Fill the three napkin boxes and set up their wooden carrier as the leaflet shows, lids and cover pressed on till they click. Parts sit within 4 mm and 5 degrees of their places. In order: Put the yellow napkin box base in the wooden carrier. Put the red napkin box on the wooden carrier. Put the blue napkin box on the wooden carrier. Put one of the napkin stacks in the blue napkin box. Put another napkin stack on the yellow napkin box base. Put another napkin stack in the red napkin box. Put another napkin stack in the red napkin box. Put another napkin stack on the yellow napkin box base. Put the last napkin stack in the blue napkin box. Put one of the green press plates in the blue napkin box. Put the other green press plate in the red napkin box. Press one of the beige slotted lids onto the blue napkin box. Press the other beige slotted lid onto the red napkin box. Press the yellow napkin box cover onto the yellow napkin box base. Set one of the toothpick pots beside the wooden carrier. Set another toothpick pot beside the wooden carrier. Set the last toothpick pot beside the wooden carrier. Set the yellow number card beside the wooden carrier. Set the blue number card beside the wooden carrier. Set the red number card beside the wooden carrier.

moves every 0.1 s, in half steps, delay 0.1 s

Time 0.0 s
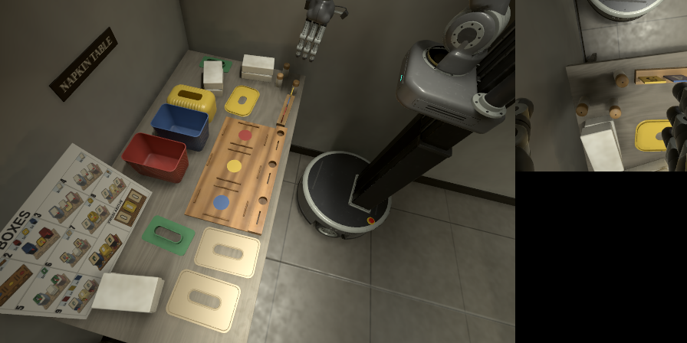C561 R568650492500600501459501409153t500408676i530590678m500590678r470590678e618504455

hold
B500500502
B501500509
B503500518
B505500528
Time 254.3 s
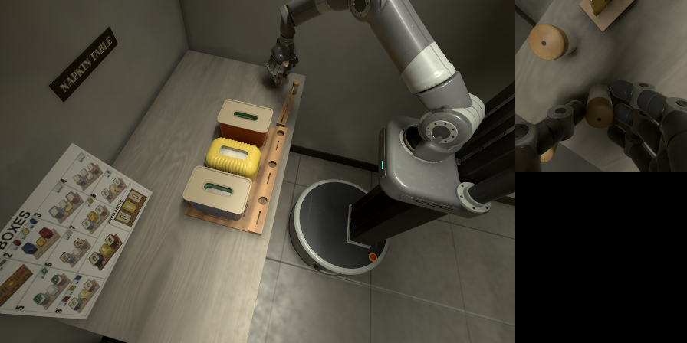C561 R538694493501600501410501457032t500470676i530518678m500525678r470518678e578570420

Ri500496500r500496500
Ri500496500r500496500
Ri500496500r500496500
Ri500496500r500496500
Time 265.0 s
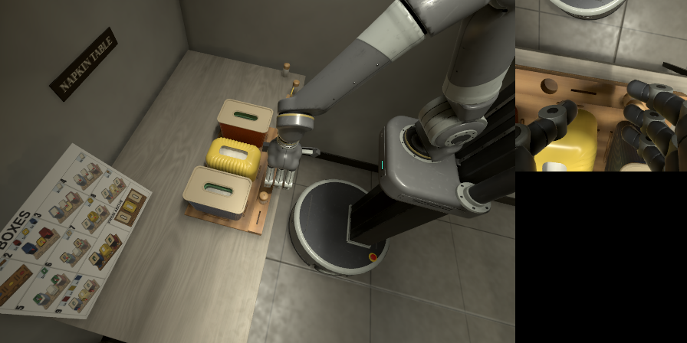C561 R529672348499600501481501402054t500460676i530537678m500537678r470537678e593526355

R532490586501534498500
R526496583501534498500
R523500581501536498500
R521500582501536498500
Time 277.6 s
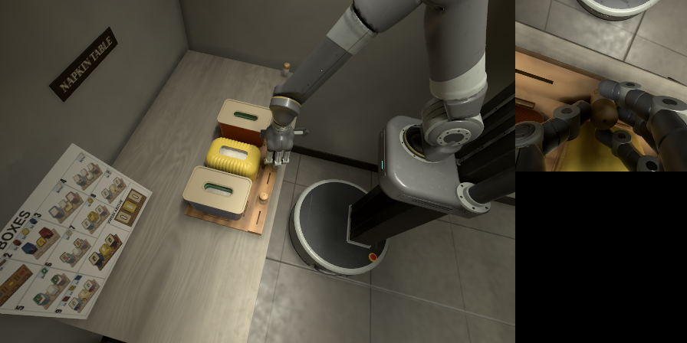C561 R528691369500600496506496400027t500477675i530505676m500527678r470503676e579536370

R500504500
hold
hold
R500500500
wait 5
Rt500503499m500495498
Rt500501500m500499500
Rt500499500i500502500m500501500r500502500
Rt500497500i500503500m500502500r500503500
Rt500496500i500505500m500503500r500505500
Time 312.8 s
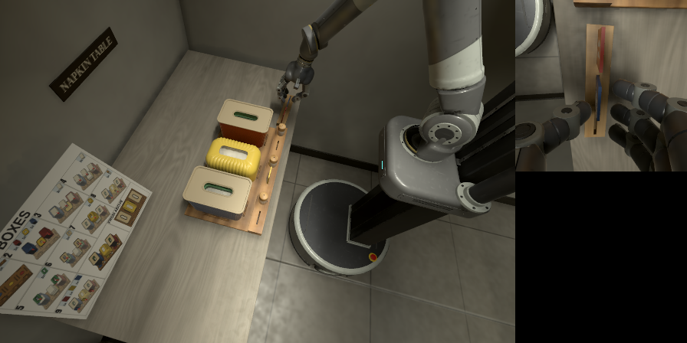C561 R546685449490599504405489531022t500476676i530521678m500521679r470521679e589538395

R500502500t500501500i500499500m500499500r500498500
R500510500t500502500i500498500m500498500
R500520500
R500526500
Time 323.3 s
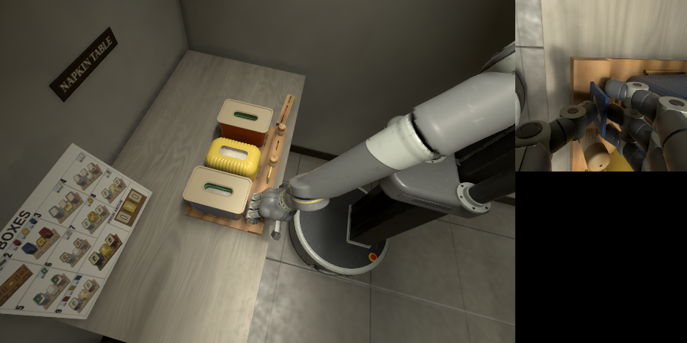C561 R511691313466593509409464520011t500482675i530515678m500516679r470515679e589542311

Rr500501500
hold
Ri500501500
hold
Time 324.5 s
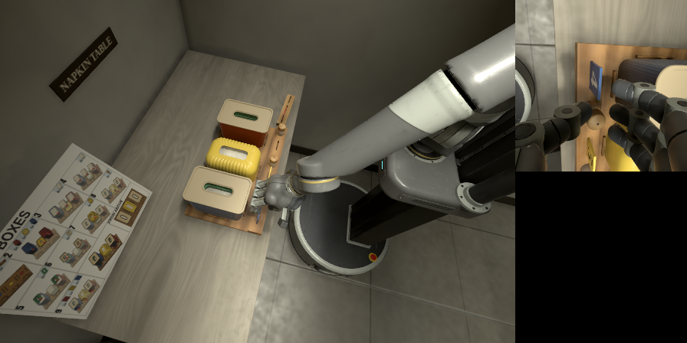C561 R518673320472596507407471523020t500477676i530521678m500520678r470521678e599528327

R534470583496504489500r500501500
R529482589498504490500
R525488590
R524490592500502494500
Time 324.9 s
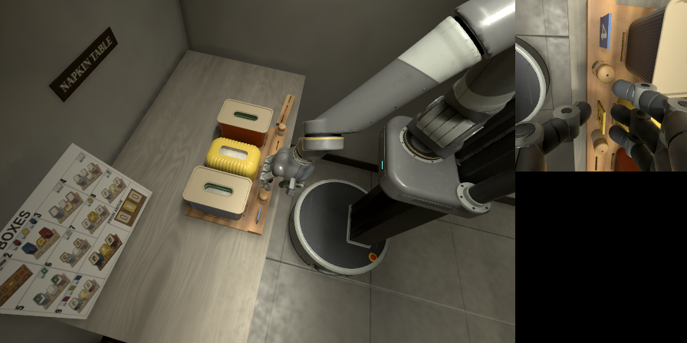C561 R524669339479598506406478526022t500477676i530521678m500522678r470522678e603523341

R524490592500502494500
R524492592498502496500
R524492592498504496500
R525490593500502494500
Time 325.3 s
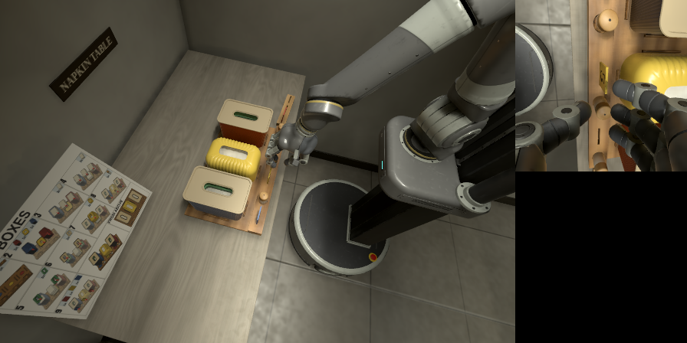C561 R529667357481598505406481527022t500477676i530521678m500522678r470522678e606521349

R524490592500502494500
R524490592
R525492590501502496500
R525492590500502494500
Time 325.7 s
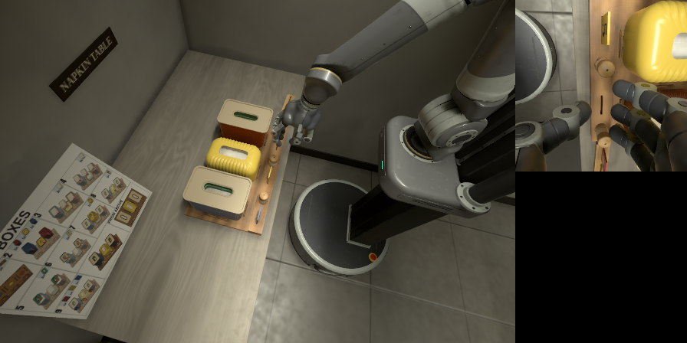C561 R535665377484599504406484528022t500477676i530521678m500522678r470522678e609520356

R524490592500504494500
R519490594
R517492594501502496500
R512492596
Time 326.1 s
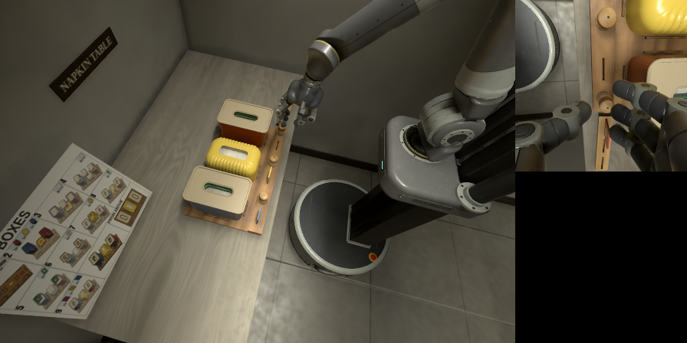C561 R540663398488599504406487530022t500477676i530521678m500522678r470522678e609520362

R508492594500502497500
R504492593
R499494592
R497496580
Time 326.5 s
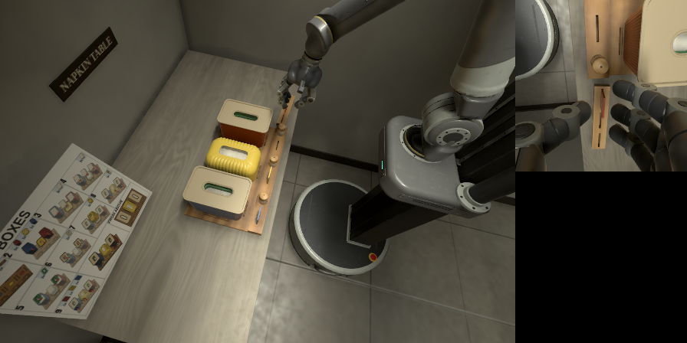C561 R541661421489599503406489531022t500477676i530521678m500522678r470522678e604523371

R496496563
R497498543
R496498529
hold
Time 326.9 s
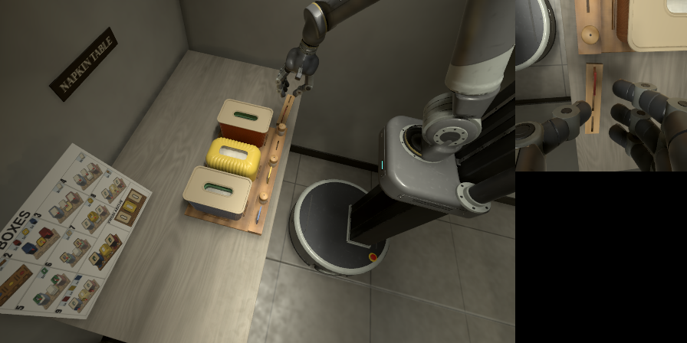C561 R540660432490599503406489531022t500477676i530521678m500522678r470522678e601525375

R500500503
hold
hold
R500502500
R500514500e494516495
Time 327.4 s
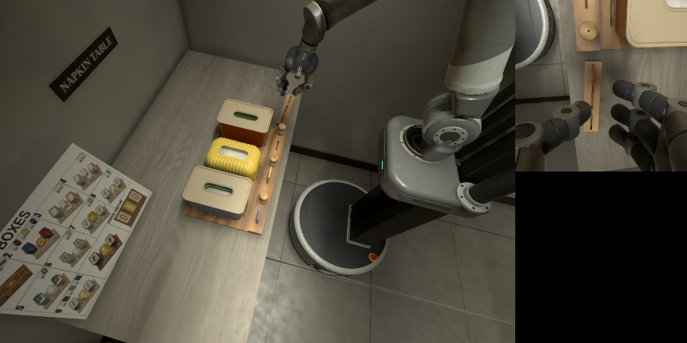C561 R540660433489599504406489531022t500477676i530521678m500522678r470522678e600525376

R500530500e495534496
R498544499e497542500
R500550500e493544505
R500546500e496542502
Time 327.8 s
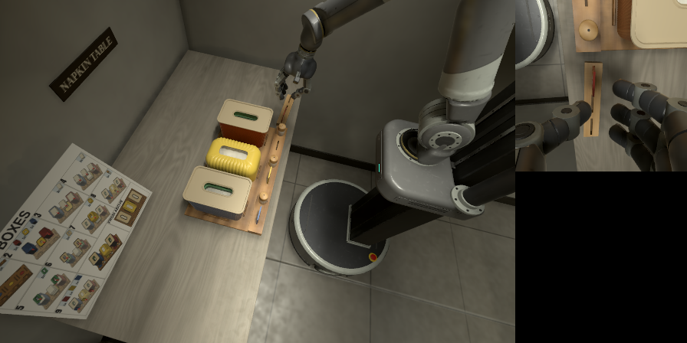C561 R540667433489599504406489531022t500477676i530521678m500522678r470522678e600531375

R500542500e500542500
R500540500e500542500
R502538501e500540500
R500538500e500540500
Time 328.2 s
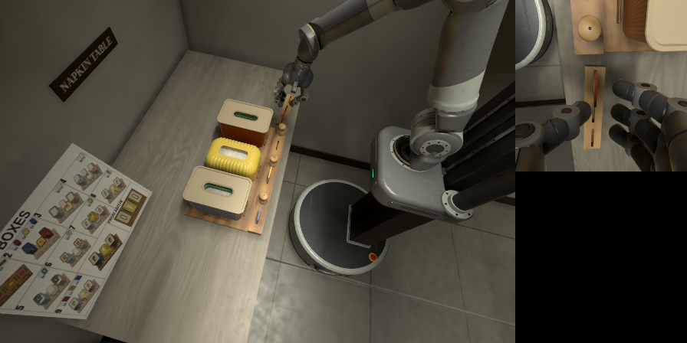C561 R540678433489599504406489531022t500477676i530521678m500522678r470522678e599543376

R500536500e501540498
R500528500e507536495
hold
hold
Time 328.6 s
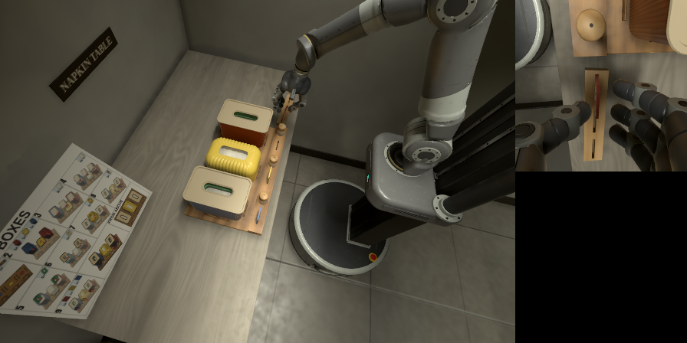C561 R540685433489599504406489531022t500477676i530521678m500522678r470522678e600550375

R500500500
hold
hold
R501510498t500502500i500498500m500498500r500498500
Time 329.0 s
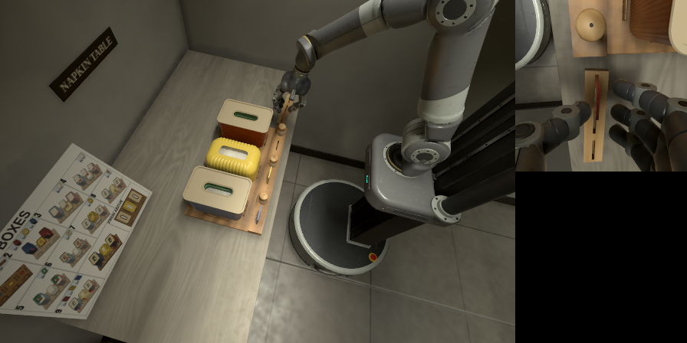C561 R540685433489599504406489531022t500477676i530521678m500522678r470522678e600549375

R501522498i500499500m500499500
R500530500i500499500m500498500
R500530500498498499500t500503499i500499500r500498499
R500522500t500500501r500499500
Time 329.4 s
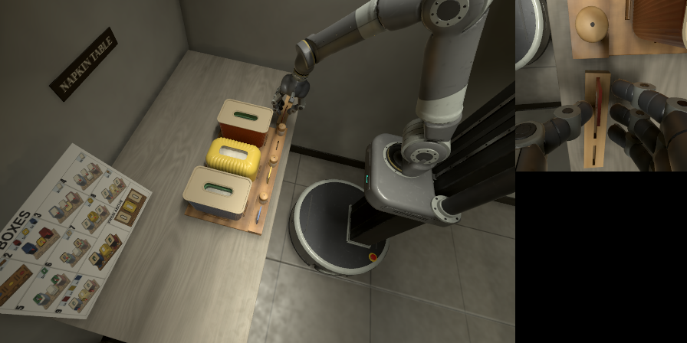C561 R540690432490599503406489531019t500478675i530520678m500520678r470520678e596551377

R500512500
R500504500
hold
hold
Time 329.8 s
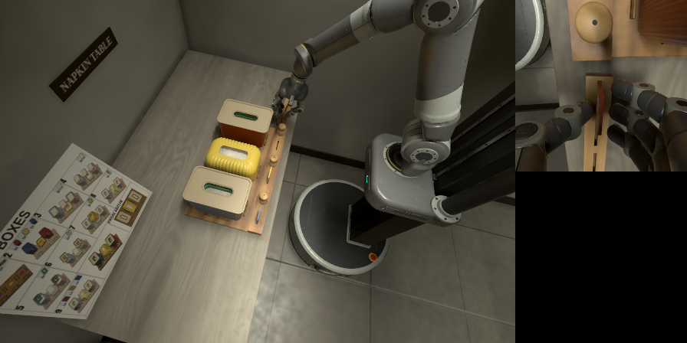C561 R540692433490599503405490531018t500478676i530519678m500519678r470519678e595552378

Rt500506499i500496500m500496500r500495500
hold
Rt500506499i500495500m500496500r500494499
Rt500505500i500495500m500496500r500494500
Rt500504500i500495500m500496500r500495500
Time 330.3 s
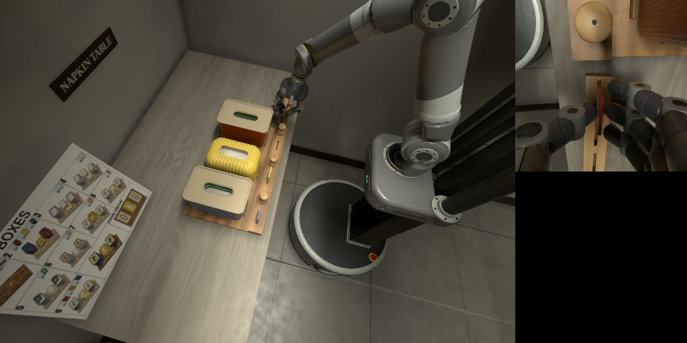C561 R540692432490599503405490531007t500484676i530514678m500515678r470513678e596552378

Rt500504500i500495500m500496500r500495500
Rt500505500i500495500m500495500r500495500
Rt500499500i500495500m500495500r500499500
Rt500501499i500499499m500500499r500499499
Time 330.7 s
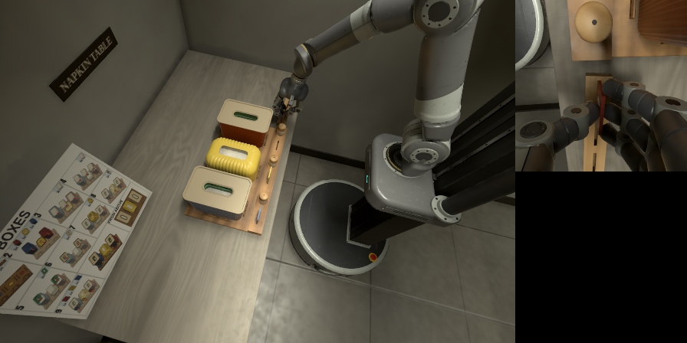C561 R540692432490599503405490531001t500486676i530509679m500511678r470509679e596552378

Rt500506498i500499499m500499499r500497499
Rt500510496i500498499m500498499r500495498
Rt500510496i500496499m500496499
Ri500495498m500495498r500494498
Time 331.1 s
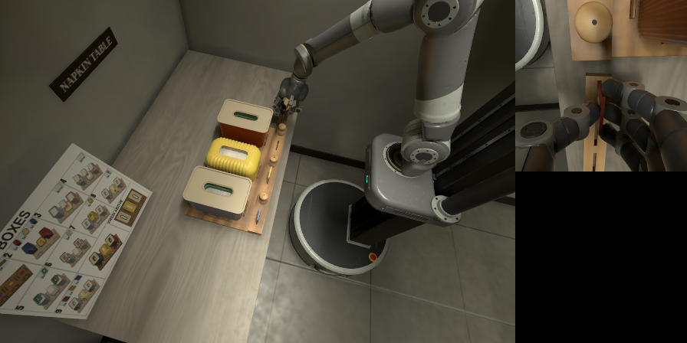C561 R540692432490599503405490531000t500488676i530510678m500511678r470509678e596552378

R500494500t500509496
R500484500
R501470498
R503458500
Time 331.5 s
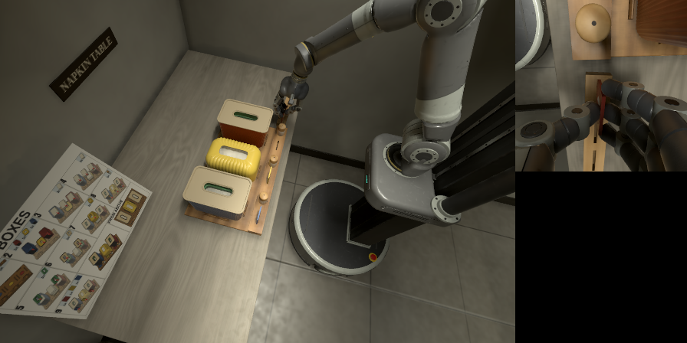C561 R540688432490599503405489531000t500488676i530509678m500511678r470508678e598551377

R504444498
R505432494
R506430484
R505436467502498501500
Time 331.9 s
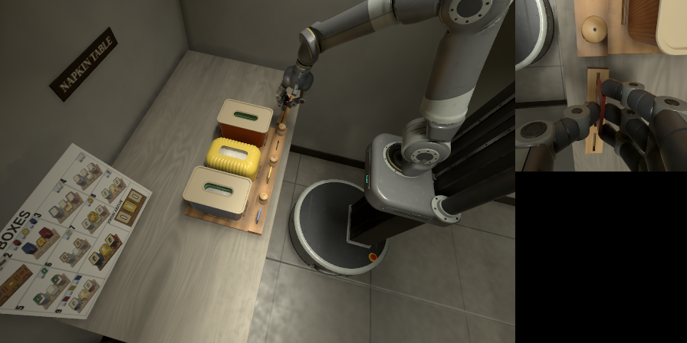C561 R541674431489599503405489531000t500488676i530509678m500511678r470508678e607546372

R501454450500496503500
R495476435502496504500
R490492426502496504500
R489496421502494504500
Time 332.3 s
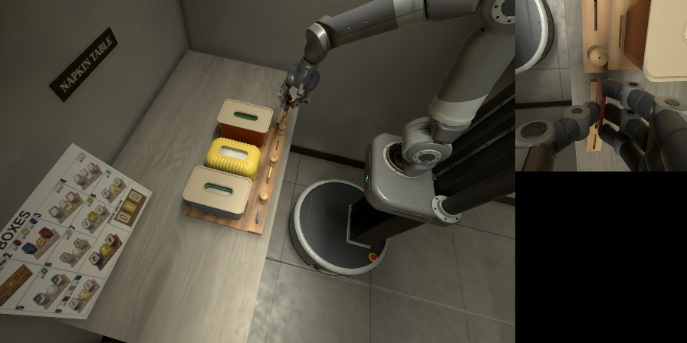C561 R540668417486599504405485528000t500488676i530509678m500511678r470508678e618542365

R492496424500494506500
R490498426500494506500
R489504427500494506500
R485516432500494506500
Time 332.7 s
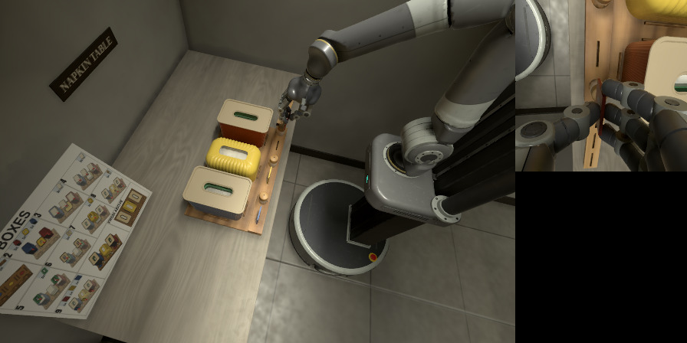C561 R538667402482598505405481523000t500488676i530509678m500511678r470508678e624541362

R482532447
R482550469
R485556487
R490550496
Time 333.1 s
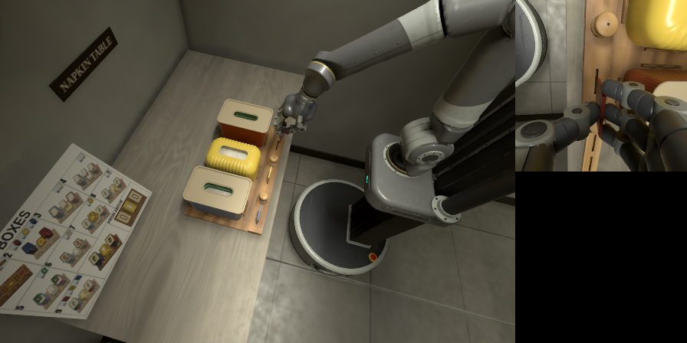C561 R534677392481598505404480521000t500488676i530509678m500511678r470508678e618542361

R494538500
R496528502
R496516502
hold
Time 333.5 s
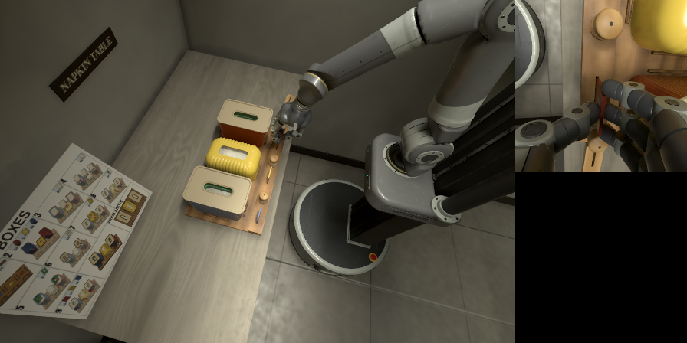C561 R533684392480598505404480522000t500488676i530509678m500511678r470508678e612543362

hold
hold
hold
R503500500502498501500
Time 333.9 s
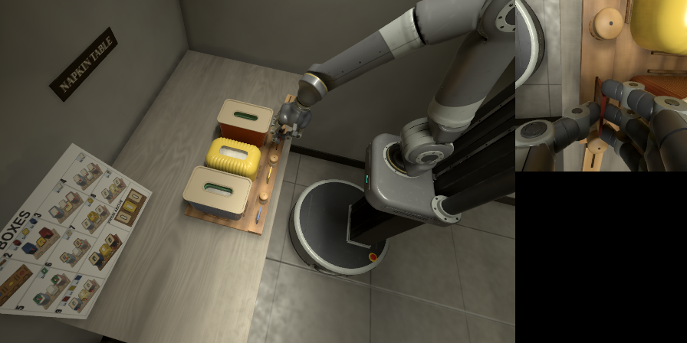C561 R533684392480598505404480521000t500488676i530509678m500511678r470508678e612543362

R503502500502496501500
R501504498
hold
R501504498
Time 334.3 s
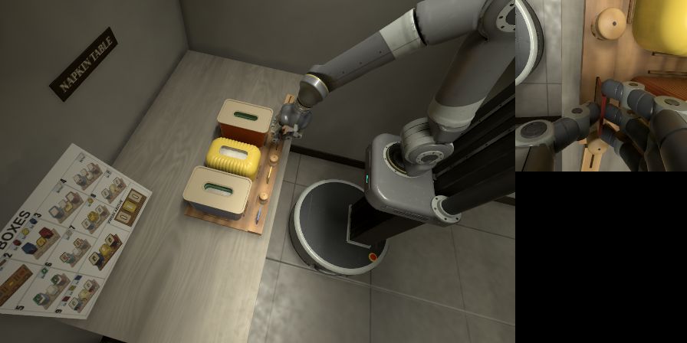C561 R533684392479598505404479520000t500488676i530509678m500511678r470508678e612543362

R503506500502500501500
R500508500503500503500
R499508502502500504500
R500506500502500507500
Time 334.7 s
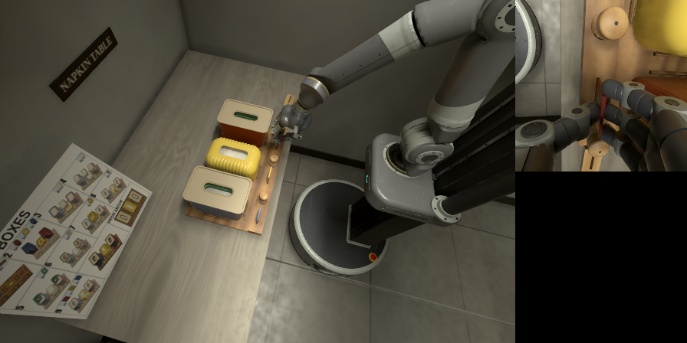C561 R533686392478597506405477519000t500488676i530509678m500511678r470508678e611544362

R500506500502500510500
R500506500502500510500
R497508500501500508500
R497508500501500508500
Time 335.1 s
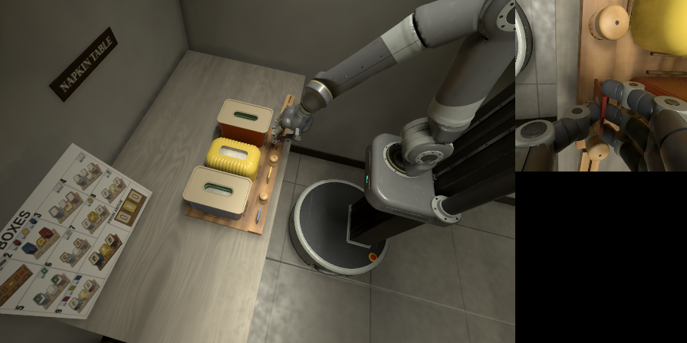C561 R533687392471595507406470519000t500488675i530509678m500511678r470508678e612543363

R499510502503500508500
R499508502503500508500
R497508500
R499508502500500503500
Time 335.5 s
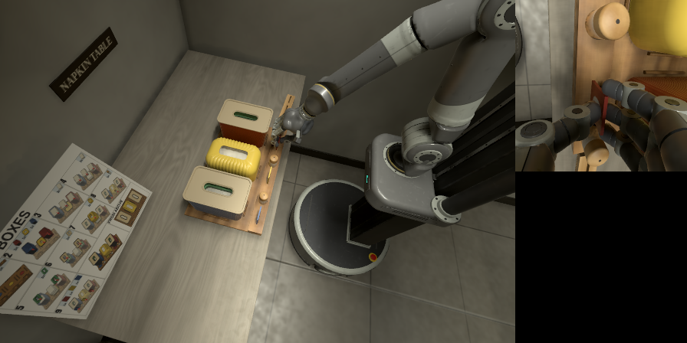C561 R532689392467594509408466519000t500488675i530509678m500511678r470508679e611544364

R498508499
hold
R500500500
hold
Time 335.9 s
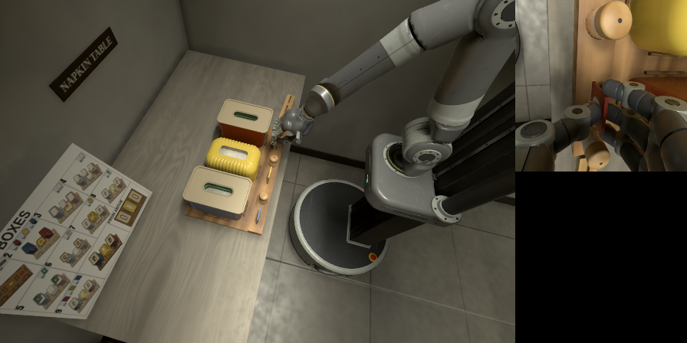C561 R532690393466594509408465519000t500489675i530509678m500511678r470508679e611544365

hold
Rt500508497m500494498r500494497
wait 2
R497500500
R494500500
hold
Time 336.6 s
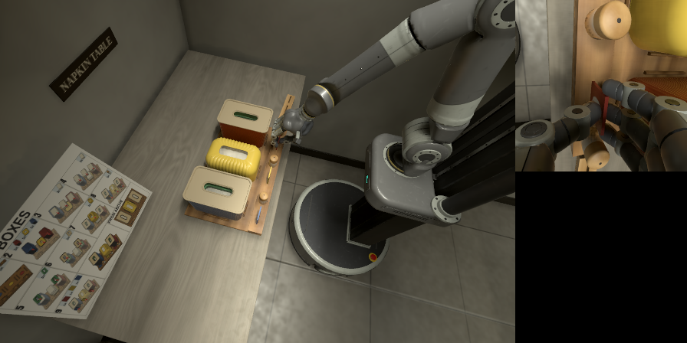C561 R532690393466594509408465519000t500488675i530509678m500511678r470509678e611544365

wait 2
Rt500504499i500497499m500497499r500497499
R500500500t500501500i500499500m500499500r500499500
Rt500498500i500502500m500502500r500502500
Rt500497500i500503500m500503500r500503500
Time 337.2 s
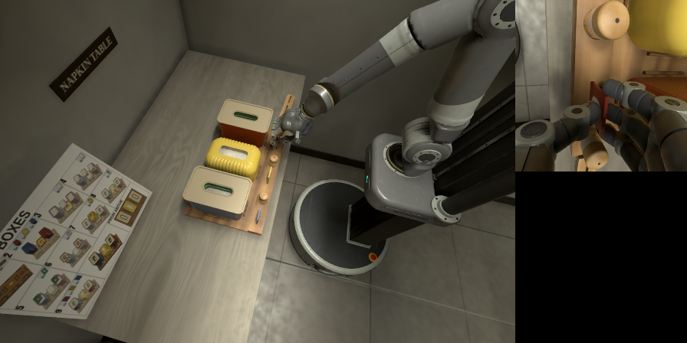C561 R532690393466594509408465519002t500487676i530511679m500513679r470510679e611544365

Rt500496499i500504499m500504499r500504499
Rt500494500i500506500m500505500r500508500
Ri500505500m500503500r500506500
Rr500504500
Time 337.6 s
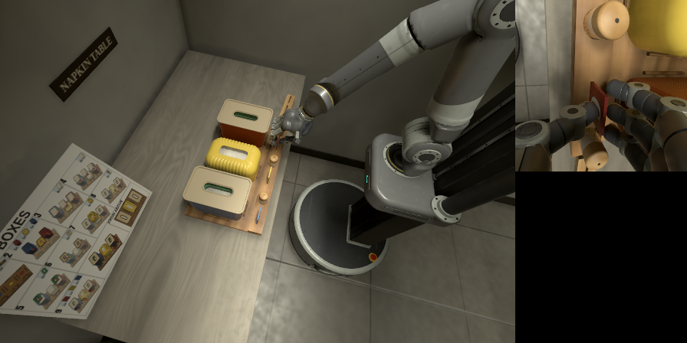C561 R532690393466594509408465519011t500483675i530516678m500517678r470516678e611544365

hold
hold
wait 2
R500484500
R503468500t500495500i500504500m500504500r500504500
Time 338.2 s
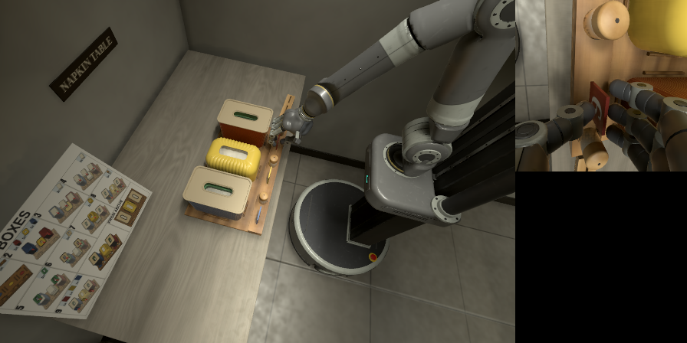C561 R532689393466594509408465518014t500481676i530518678m500517678r470518678e612544364

R507450501t500492500i500508500m500508500r500508500
R510436504498500496500
R522428508496504489500t500495500
R532428515496506483500t500496500i500503500m500503500r500503500
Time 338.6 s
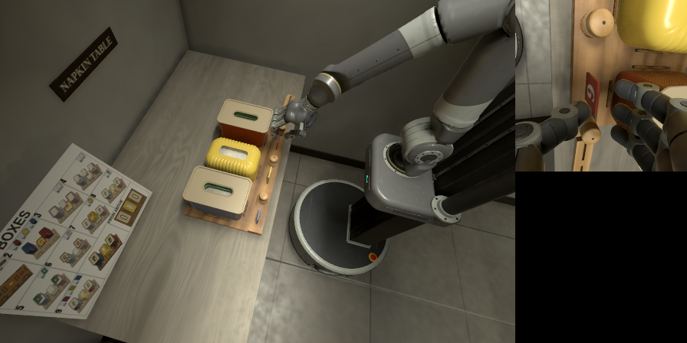C561 R535675393469595508407468520028t500473676i530525678m500525678r470525678e625541361

R538430523494506482500t500489500i500510500m500511500r500510500
R543434530494506482500t500482500i500518500m500518500r500518500
R547444541495502485500t500476500i500521500m500524500r500521500
R549454553496500486500t500473500i500525500m500525500r500524500
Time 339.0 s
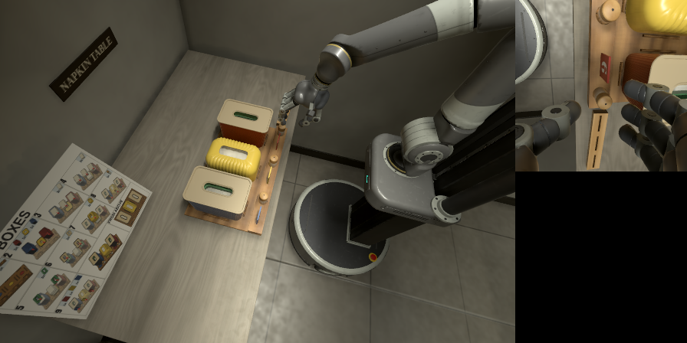C561 R545661400480598505405479524061t500457676i530541678m500542679r470541679e636540359

R551462560496502486500t500471500i500528500m500527500r500528500
R551466560496502486500t500472500i500524499m500523499r500528499
R551466560498500487500t500472499i500526499m500527499r500523499
R550466562498500487500t500477500i500519500m500520500r500523499
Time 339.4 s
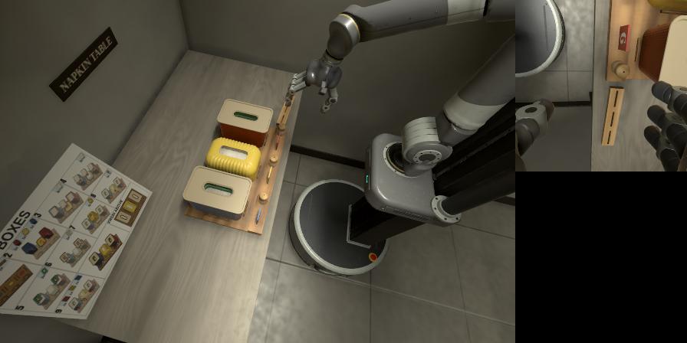C561 R556653413489599503404488525127t500424677i530573678m500574679r470575678e639540359

R542470552496500489500t500483500i500512501
R533478542498500490500t500492500i500506501m500507500
R523486528t500497499i500506499r500502500
R516490519500500494500i500504499
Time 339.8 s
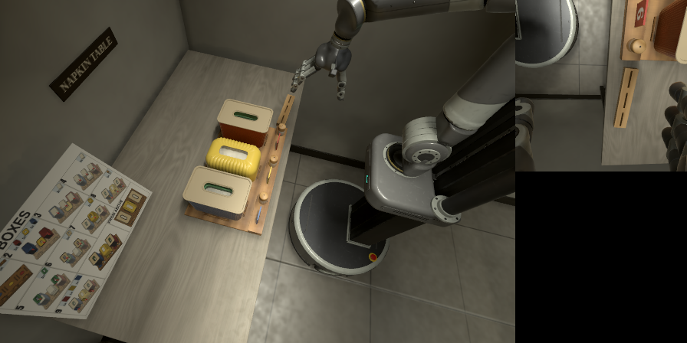C561 R563648421494600501403494525153t500408677i530587679m500589678r470590678e638540360

R508494509m500501500
hold
R500500500
hold
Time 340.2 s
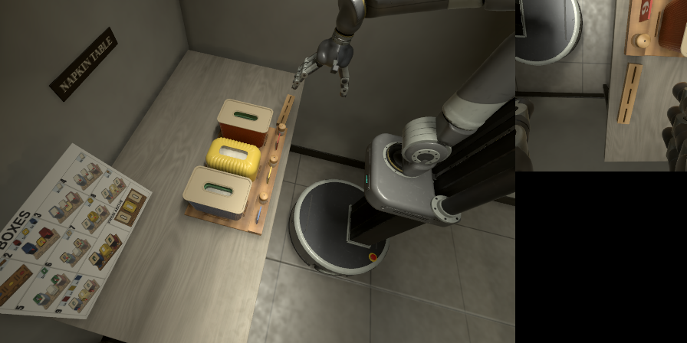C561 R565647423496600501403496525153t500408676i530590678m500591678r470591678e638540360

hold
hold
hold
hold
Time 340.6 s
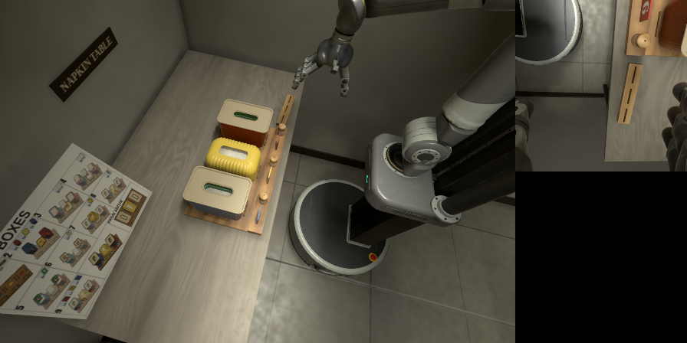C561 R565647423496600501403496525153t500408676i530590678m500591678r470591678e638540360

hold
hold
hold
hold
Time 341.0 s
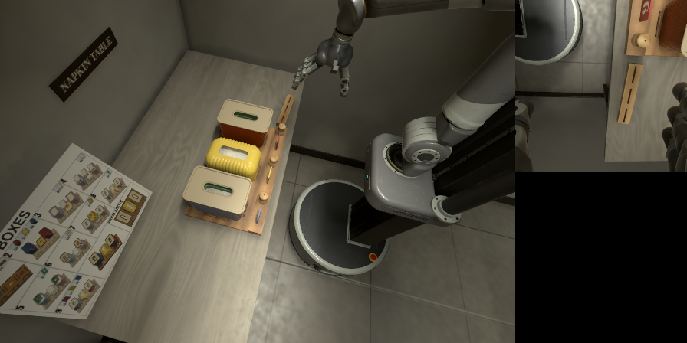C561 R565647423496600501403496525153t500408676i530590678m500591678r470591678e638540360

done
